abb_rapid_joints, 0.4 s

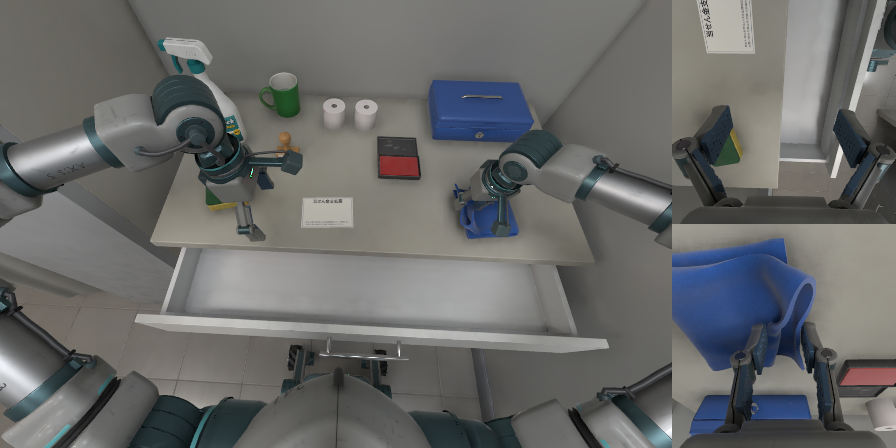R joints -26 134 36 108 112 -63 42, 526 -288 942, 22 0 -98, -3 100 -1, 34. L joints 152 43 -114 111 -47 82 -29, 412 147 1059, 0 -17 -99, -100 -2 0, 96. Torso joints 222. Base. Camera 157 2 1504, 47 3 -88, 5 -100 0
T_ROB_R: MoveAbsJ [-26.3,134.2,36.4,108.4,111.7,-63.1,42.3], vmax, fine, tool0;
T_ROB_R: g_MoveTo 34.1;
T_ROB_L: MoveAbsJ [151.8,43.5,-114.2,111.5,-46.6,82.3,-28.9], vmax, fine, tool0;
T_ROB_L: g_MoveTo 95.9;
Set_torso [222.2];
Set_base [0.0,0.0,0.0];

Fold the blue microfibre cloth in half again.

T_ROB_R: MoveAbsJ [-26.2,130.5,39.4,99.5,120.1,-74.3,30.9], vmax, fine, tool0;
T_ROB_R: g_MoveTo 53.1;
T_ROB_L: MoveAbsJ [151.8,43.3,-114.3,111.4,-46.6,82.2,-28.9], vmax, fine, tool0;
Set_base [-0.1,0.0,0.0];
